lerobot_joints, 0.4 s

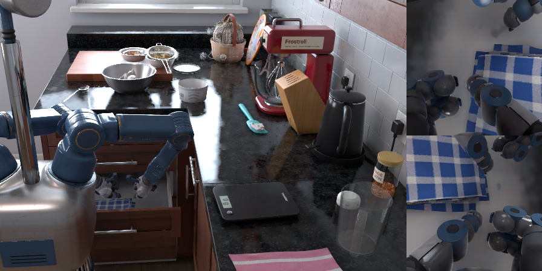R joints 73 75 29 98 -42 10 -22, 382 -318 530, 35 43 -83, 94 -16 31, 6, tips 0 -1 114, 15 27 95, -15 28 96. L joints -45 109 -26 76 -34 -42 96, 422 -228 510, 27 -65 -71, -96 -19 -19, 7, tips 0 1 115, 15 -28 96, -15 -28 95. Torso joints 83. Camera -1348 -396 1664, 89 -11 -44, -11 -99 3
{"right_j1.pos": 73.0, "right_j2.pos": 74.7, "right_j3.pos": 29.2, "right_j4.pos": 98.0, "right_j5.pos": -42.5, "right_j6.pos": 9.8, "right_j7.pos": -21.7, "right_grip.pos": 5, "right_thumb_x.pos": 0.0, "right_thumb_y.pos": -0.7, "right_thumb_z.pos": 114.2, "right_index_x.pos": 15.0, "right_index_y.pos": 27.3, "right_index_z.pos": 94.9, "right_middle_x.pos": -15.4, "right_middle_y.pos": 27.8, "right_middle_z.pos": 96.1, "left_j1.pos": -44.5, "left_j2.pos": 109.1, "left_j3.pos": -26.5, "left_j4.pos": 75.6, "left_j5.pos": -34.4, "left_j6.pos": -41.6, "left_j7.pos": 96.5, "left_grip.pos": 6, "left_thumb_x.pos": 0.0, "left_thumb_y.pos": 1.3, "left_thumb_z.pos": 114.6, "left_index_x.pos": 15.3, "left_index_y.pos": -27.8, "left_index_z.pos": 95.6, "left_middle_x.pos": -15.3, "left_middle_y.pos": -28.0, "left_middle_z.pos": 95.2, "t1.pos": 82.7}

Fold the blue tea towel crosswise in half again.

{"right_j1.pos": 82.0, "right_j2.pos": 83.5, "right_j3.pos": 34.2, "right_j4.pos": 99.1, "right_j5.pos": -46.2, "right_j6.pos": 1.6, "right_j7.pos": -27.6, "right_grip.pos": 6, "right_thumb_x.pos": 0.0, "right_thumb_y.pos": -0.9, "right_thumb_z.pos": 114.8, "right_index_x.pos": 15.1, "right_index_y.pos": 27.6, "right_index_z.pos": 94.8, "right_middle_x.pos": -15.4, "right_middle_y.pos": 27.8, "right_middle_z.pos": 95.1, "left_j1.pos": -40.5, "left_j2.pos": 111.8, "left_j3.pos": -27.5, "left_j4.pos": 71.6, "left_j5.pos": -37.8, "left_j6.pos": -46.7, "left_j7.pos": 98.3, "left_grip.pos": 5, "left_thumb_x.pos": 0.0, "left_thumb_y.pos": 1.3, "left_thumb_z.pos": 114.7, "left_index_x.pos": 15.3, "left_index_y.pos": -28.0, "left_index_z.pos": 95.5, "left_middle_x.pos": -15.3, "left_middle_y.pos": -27.3, "left_middle_z.pos": 95.4, "t1.pos": 82.9}
